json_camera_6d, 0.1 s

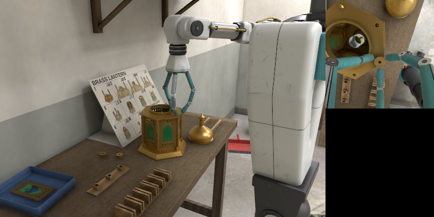R 52 7 963, 1 94 33, 68 24 -69, 29, tips 0 -21 199, 18 10 199, -18 11 199. Base. Camera 511, -1 -94 -33
{"arm": {"position": [0.052, 0.007, 0.963], "rotation": [0.729, -0.234, 0.644, 0.685, 0.238, -0.689], "gripper": 0.029, "thumb": [0.000, -0.021, 0.199], "index": [0.018, 0.010, 0.199], "middle": [-0.018, 0.011, 0.199]}, "base": [0.000, 0.000, 0.000]}

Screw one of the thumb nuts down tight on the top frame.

{"arm": {"position": [0.053, 0.009, 0.965], "rotation": [0.153, -0.330, 0.931, 0.988, 0.043, -0.146], "gripper": 0.029, "thumb": [0.000, -0.021, 0.199], "index": [0.018, 0.010, 0.199], "middle": [-0.018, 0.011, 0.199]}, "base": [0.000, 0.000, 0.000]}
